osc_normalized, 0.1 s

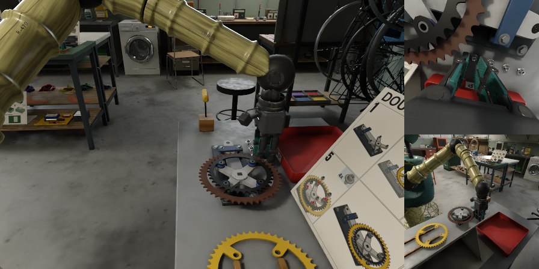R 674 -539 911, 0 0 -100, 81 59 0, 21. Base. Camera 75 -714 1312, 74 47 -48, 53 -85 0

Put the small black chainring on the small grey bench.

[0.001, -0.001, 0.045, 0.000, 0.000, 0.000, 0.49, 0.000, 0.000, 0.000]
